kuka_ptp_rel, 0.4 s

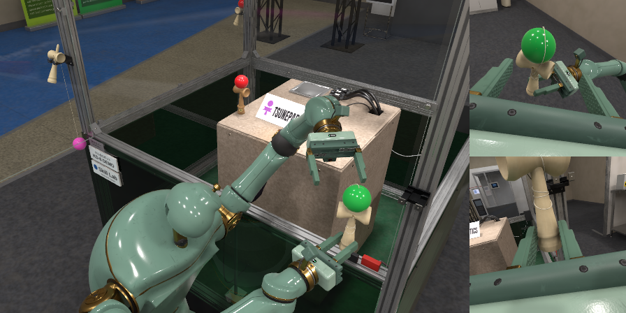R joints 148 19 -91 86 10 6 -80, 654 141 1100, 27 96 13, 96 -27 5, 31. L joints 8 135 75 75 -60 75 -30, 597 184 1235, 62 -71 -35, -76 -65 -3, 97. Torso joints 9. Camera 881 -579 1798, -51 66 -54, 79 61 0

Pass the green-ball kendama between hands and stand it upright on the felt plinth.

R: PTP_REL {A1 -1.34, A2 6.18, A3 1.81, A4 5.35, A5 -2.16, A6 8.18, A7 -2.12}
R: GRIP(21.5)
L: PTP_REL {A1 -5.53, A2 2.66, A3 3.50, A4 -3.94, A5 4.35, A6 7.35, A7 -10.63}
SET_torso({t1 -1.8})
